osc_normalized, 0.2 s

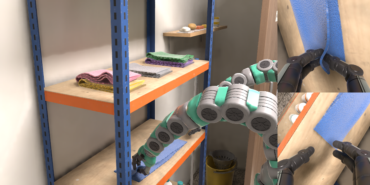R 516 -346 1009, 56 18 -81, 68 45 58, 38, tips 0 -29 146, 12 27 146, -12 27 147. L 646 80 989, 49 -33 -81, -67 45 -59, 0, tips 0 8 144, 12 -7 146, -12 -9 146. Camera 246 1157 1671, 33 -90 -28, -94 -34 -1

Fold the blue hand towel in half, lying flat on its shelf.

[-0.127, 0.010, 0.121, 0.011, 0.002, -0.017, 0.36, 0.000, 0.000, 0.000, 0.000, 0.000, 0.000, 0.000, 0.000, 0.000, 0.000, -0.001, 0.006, 0.000, 0.000, 0.000, 0.55, 0.000, 0.052, 0.009, 0.000, -0.045, 0.006, 0.000, -0.039, 0.007]
